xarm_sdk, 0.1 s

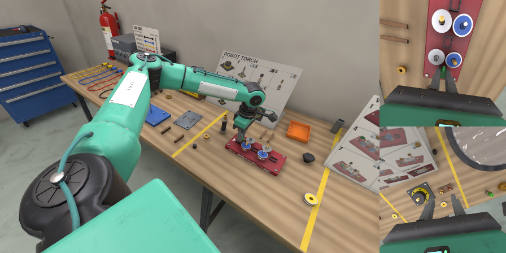R 753 -374 232, -1 0 -100, -10 -99 0, 42. L 626 338 55, 0 1 -100, -99 -16 0, 13. Base. Head 50 40. Camera 111 65 573, 49 58 -65, 76 -64 0
right.set_servo_cartesian([752.8, -374.0, 232.5, -180.0, 0.3, -5.9])
right.set_gripper_position(322)
left.set_servo_cartesian([626.0, 337.7, 54.8, 180.0, 0.7, -81.0])
left.set_gripper_position(101)
base.move(0.0, 0.0, 0.0)
head.move(49.9, 40.1)

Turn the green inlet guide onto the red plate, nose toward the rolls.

right.set_servo_cartesian([752.8, -374.1, 232.5, -180.0, 0.3, -5.9])
left.set_servo_cartesian([626.0, 340.5, 52.8, 179.9, 0.7, -80.7])
left.set_gripper_position(0)
